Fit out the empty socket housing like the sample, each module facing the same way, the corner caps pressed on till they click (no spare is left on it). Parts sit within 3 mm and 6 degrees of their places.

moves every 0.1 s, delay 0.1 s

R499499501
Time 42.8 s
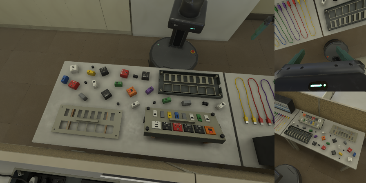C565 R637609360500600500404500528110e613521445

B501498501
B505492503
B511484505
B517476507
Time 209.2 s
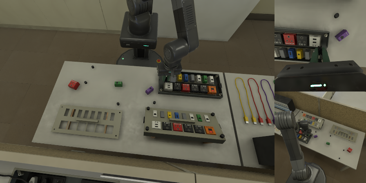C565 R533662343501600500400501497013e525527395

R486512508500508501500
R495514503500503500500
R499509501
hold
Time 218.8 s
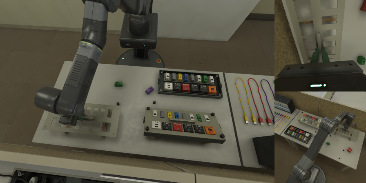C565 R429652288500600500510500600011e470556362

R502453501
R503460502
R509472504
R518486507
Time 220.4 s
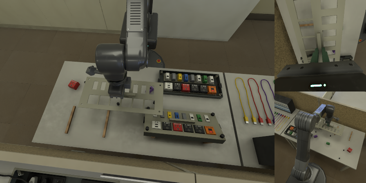C565 R482629308500600500510500600011e498527388

R548499519
R548499519
R548499519
R548499519
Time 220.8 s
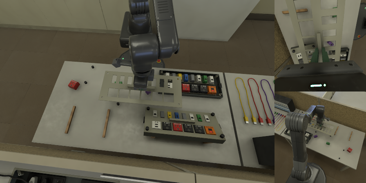C565 R503629316500600500510500600011e506523395

R548499519
R547499519
R547499519
R547499519
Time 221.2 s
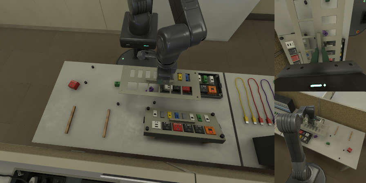C565 R524629324500600500510500600011e514521401

R548500519
R548502519
R547510519
R547523519
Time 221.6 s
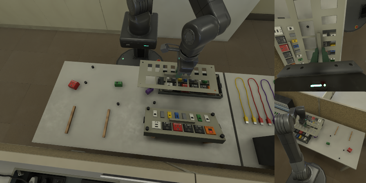C565 R545630332500600500510500600011e521520406

R545536518500500500500
R542544517
R534548514
R524547510
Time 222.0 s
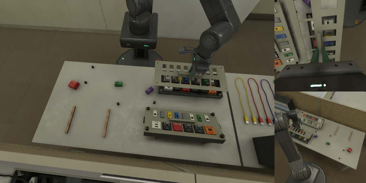C565 R564644339499600500510500600011e534525403

R514539506
R505527503
R500514501
R499504501
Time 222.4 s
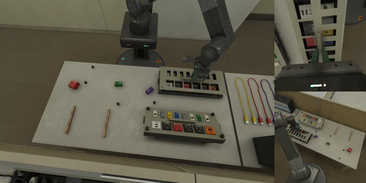C565 R572661342499600500510500600011e544533397

R499500501
hold
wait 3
R498499501
hold
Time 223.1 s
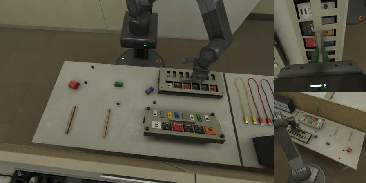C565 R572663342500600500510500600011e544534396

hold
hold
R499500501
R500502500
R500503500500499499500
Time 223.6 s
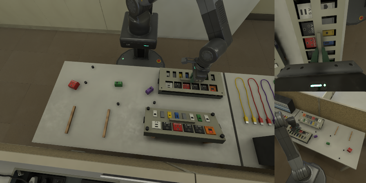C565 R571663342500600500510500600011e544534396

R500504500
R499504501
R499505501
R499504501
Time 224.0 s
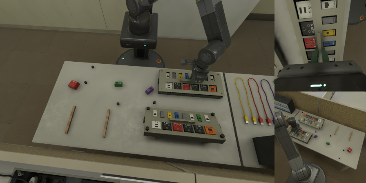C565 R572665342500600500509500600011e545535395

R499505501
R499505501
R499504501
hold
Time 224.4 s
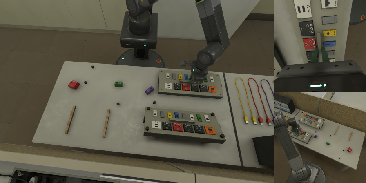C565 R572668342501600500509500600011e546536394

hold
R499500501500500500514
R499500501500500500507
hold
hold
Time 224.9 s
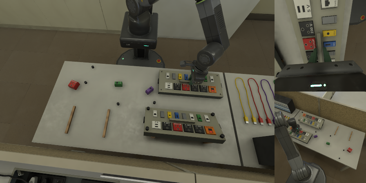C565 R572668342500600500509500600024e546536394

R500500501
hold
R499496501
R499487500
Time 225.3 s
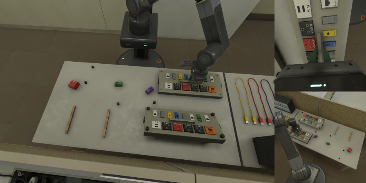C565 R572668342500600500509500600018e546536394

R494483499500501500500
R484489496500503500500
R470495492500505500500
R455498488500508500500
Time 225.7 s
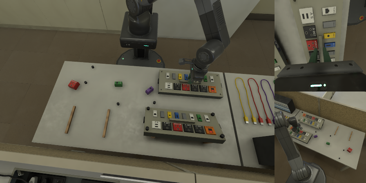C565 R567663341500600500512500599018e543534395

R443499485500511500500
R437500483500513500500
R435499481500513500500
R433499482500513500500
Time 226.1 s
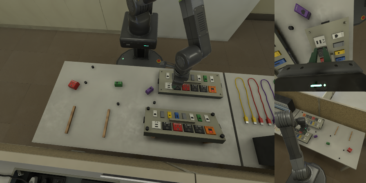C565 R543663334501600500528499596018e532532390

R433499482499514501500
R433500482499514501500
R434500481500513501500
R433500481500513501500
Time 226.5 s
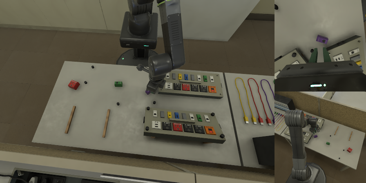C565 R514663325501600500547500588018e517531384

R433499482500513501500
R433499482500513501500
R437499482500513501500
R443499484500511501500
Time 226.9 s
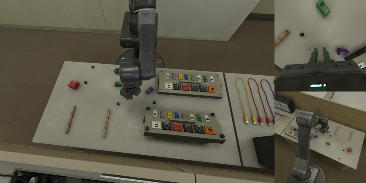C565 R486663317501600501564499577018e502534377

R454501487499509501500
R469506491499506500500
R483507495500504500500
hold
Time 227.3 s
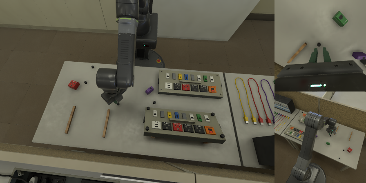C565 R468665312501600500572499569018e491539373

hold
hold
R500500501
hold
hold
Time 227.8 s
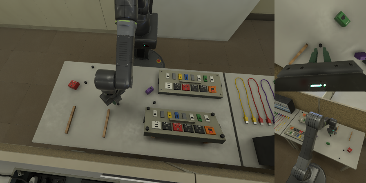C565 R467665312500600500573499568018e490540372

R501500501
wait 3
R501499501500500500513
hold
hold
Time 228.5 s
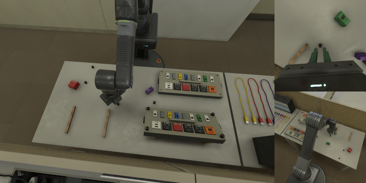C565 R468665312500600501573499568018e490540372

hold
hold
hold
R500502501
R500508501499500500500
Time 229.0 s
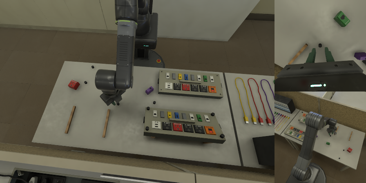C565 R468665312500600501573499568031e490540372

R501514500
R501517500
R501517500
R500514501
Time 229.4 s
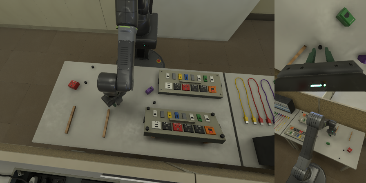C565 R468672311500600500573500568031e490543369

R500510501
R500505501
R500503501
hold
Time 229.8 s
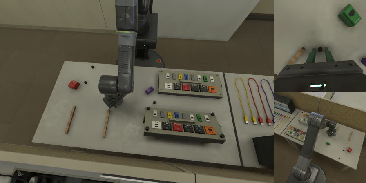C565 R468676312500600500573500568031e490545367

hold
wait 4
R501498501
hold
hold
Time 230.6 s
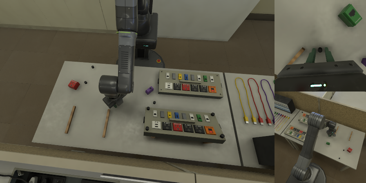C565 R468676312500600500573500568031e490546366

hold
R500500500500500501469
hold
hold
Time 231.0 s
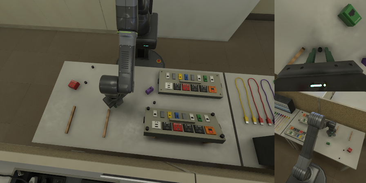C565 R468676311500600500573500568031e490546366

R500499501
hold
hold
R500496501
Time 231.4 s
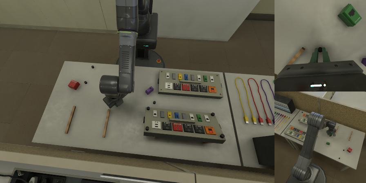C565 R468676312500600500573500568014e490546366

R500489501
R501477501
R502463501500499500500
R509459501500497500500
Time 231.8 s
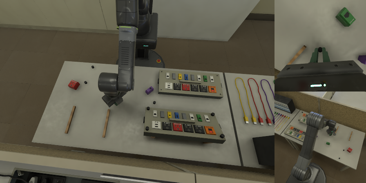C565 R468669312499600500573501569014e490543369

R521466502500493500500
R535478503500489500500
R550489505500484500500
R561497506500480500500
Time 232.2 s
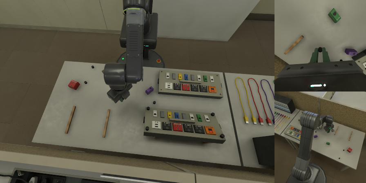C565 R479657312499600499563501577014e496535377

R566500506500478500500
R567500506501478499500
R567499506501478499500
R567500506500478499500
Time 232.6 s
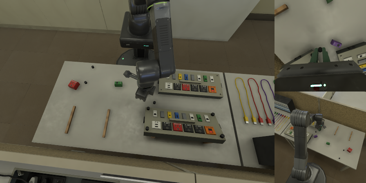C565 R508657315499600500535500594014e510533381

R567500506500478499500
R567500505500479499500
R567500505500479500500
R567500506500478500500
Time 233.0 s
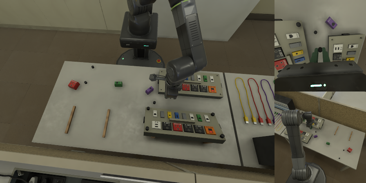C565 R537657317499600500504500600014e524534383

R567499506500478499500
R567499506500478499500
R567499506500478499500
R567500506500478499500
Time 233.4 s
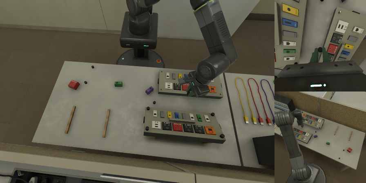C565 R566657320499600500471500596014e539538386

R566500506500478500500
R565500506500478500500
R562499506500480499500
R554501505500483499500
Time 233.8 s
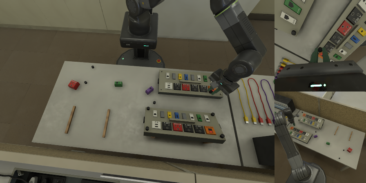C565 R595657322499600500441499581014e553546388

R541506504500486499500
R525511502500491499500
R511516501500496499500
R503515501
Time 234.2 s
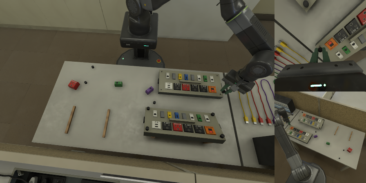C565 R611661323499600500428500569014e563554388

R500508501
hold
hold
hold
hold
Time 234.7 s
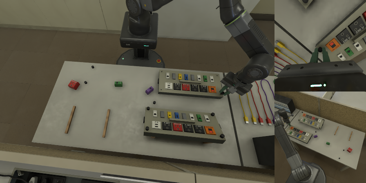C565 R611664323500600500428500569014e565557387

hold
R499498501
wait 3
R499500501
R500501501
R500502501
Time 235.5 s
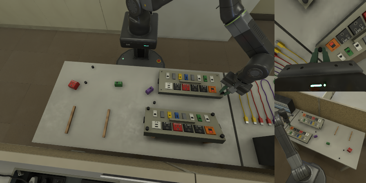C565 R611664323500600500428500569014e564556387

R500503501
R499504501
R499504501
R499504501
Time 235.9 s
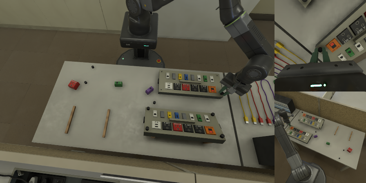C565 R611666323500600500428500569014e565557387

R499505501
R499505501
R499506501
hold
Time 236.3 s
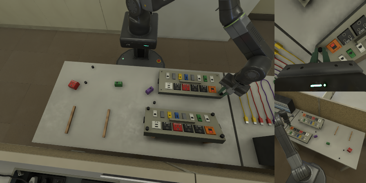C565 R611667323500600500428500569014e565558386

hold
R499503501
R499502501
hold
hold
R499499501
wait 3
R499499501500500500515
R499499501500500500507
hold
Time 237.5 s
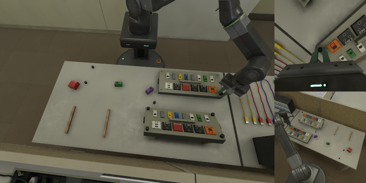C565 R611668323500600500428500569014e565558386

hold
hold
hold
R500497500
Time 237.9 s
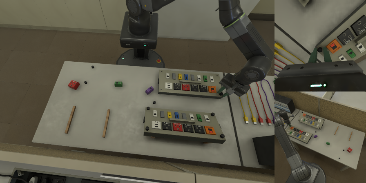C565 R611668323500600500428500569021e565558386

R499490501
R497483501
R489479500499502500500
R479481499500505500500
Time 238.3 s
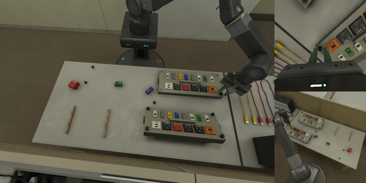C565 R611664323500600500428500569021e564556387

R464488497500508500500
R451495495500510500500
R441498495500513500500
R436499495500514500500
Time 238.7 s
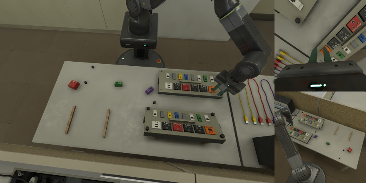C565 R597659322500600500436500577021e556548387

R434499495500514500500
R434499494500515501500
R434498494500515501500
R434498494500514500500
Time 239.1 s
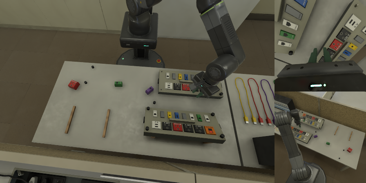C565 R569659319500600500454500589021e542541385

R434499494500514500500
R434499495500515501500
R437499495500514501500
R443499495500512500500
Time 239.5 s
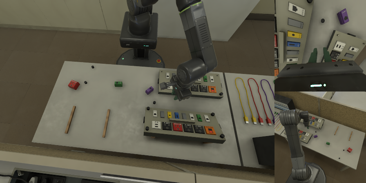C565 R541659316500600500474500597021e528536382

R455501496500510500500
R469504498500507501500
R484511499
R493515500499501500500
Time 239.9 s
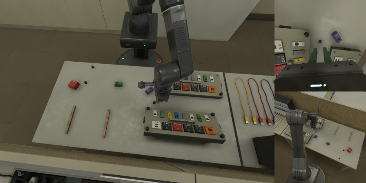C565 R521660314500600500489500599021e518535379

R498510501
hold
hold
hold
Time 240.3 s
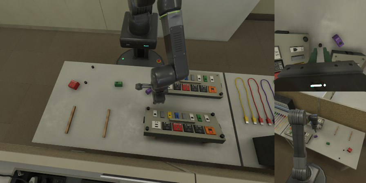C565 R519664314500600500490500599021e518537377

R501507500500500500510
R501514500
R501519501
R500520502
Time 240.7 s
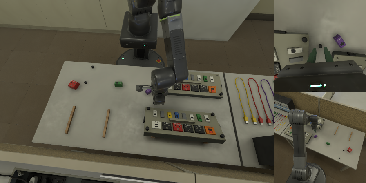C565 R520668313500600500490500599031e519539375

R500518501500500500500
R499513501
R499508500
R499505501
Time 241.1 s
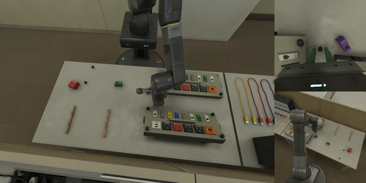C565 R520675314500600500490500599031e520543371

hold
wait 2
R500499501500500500469
hold
hold
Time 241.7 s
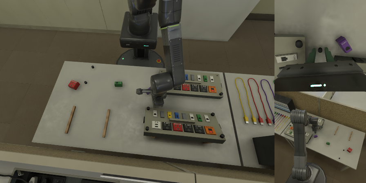C565 R520676314500600500490500599031e520544370

hold
hold
hold
R500495500
R500488500
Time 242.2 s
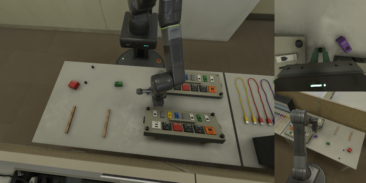C565 R520676314500600500490500599014e520544370

R499477501
R499464501
R501460502
R505467503500499500500
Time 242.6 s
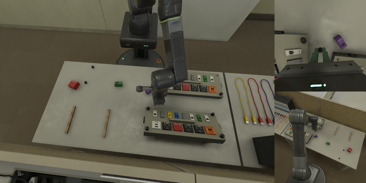C565 R520667314500600500490500599014e519539375

R514480506501496500500
R526492511501493500500
R540498517500490500500
R552499523500487500500
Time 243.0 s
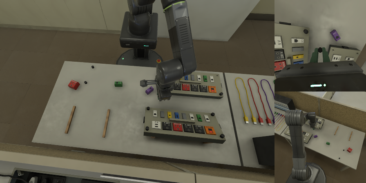C565 R526657316500600501484499599014e520534382

R559499526500485500500
R561500526500484500500
R561500526500483499500
R561499526500484499500
